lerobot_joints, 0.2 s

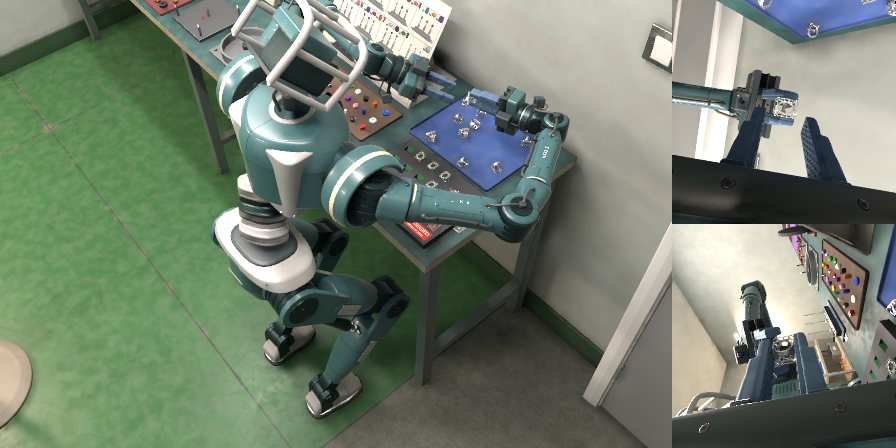R joints 73 47 -76 77 -13 76 -3, 484 -113 188, -26 96 -3, 6 -1 -100, 20. L joints 98 33 -93 128 -144 49 69, 439 -66 204, 60 -69 -40, 77 64 5, 36. Torso joints 265. Base. Camera -522 -972 1343, 34 52 -78, 79 -61 -7
{"right_j1.pos": 73.3, "right_j2.pos": 47.0, "right_j3.pos": -75.6, "right_j4.pos": 77.4, "right_j5.pos": -13.0, "right_j6.pos": 76.2, "right_j7.pos": -3.2, "right_grip.pos": 18, "left_j1.pos": 98.3, "left_j2.pos": 32.6, "left_j3.pos": -92.6, "left_j4.pos": 127.7, "left_j5.pos": -144.3, "left_j6.pos": 48.6, "left_j7.pos": 68.7, "left_grip.pos": 33, "t1.pos": 264.9, "forward.pos": 0.0, "left.pos": 0.0, "turn_left.pos": 0.0}

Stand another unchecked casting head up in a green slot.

{"right_j1.pos": 71.9, "right_j2.pos": 46.3, "right_j3.pos": -75.2, "right_j4.pos": 76.8, "right_j5.pos": -9.5, "right_j6.pos": 76.8, "right_j7.pos": -0.4, "right_grip.pos": 14, "left_j1.pos": 93.2, "left_j2.pos": 33.1, "left_j3.pos": -90.7, "left_j4.pos": 126.5, "left_j5.pos": -151.8, "left_j6.pos": 45.9, "left_j7.pos": 71.7, "left_grip.pos": 33, "t1.pos": 264.7, "forward.pos": -0.2, "left.pos": -0.1, "turn_left.pos": 0.0}
